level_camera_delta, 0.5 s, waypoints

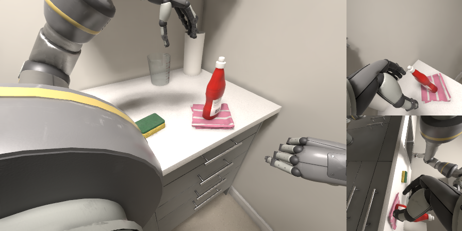R 221 252 174, 3 71 70, -99 -9 13, 25, tips 12 13 104, 13 65 105, 6 36 62, -8 34 55, -18 33 50. L 18 72 415, 19 98 7, -91 21 -36, 62, tips 12 -2 104, 18 -77 105, 3 -77 105, -11 -77 102, -23 -78 91. Camera 361, 0 61 79, 100 0 0

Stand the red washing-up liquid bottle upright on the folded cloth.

done
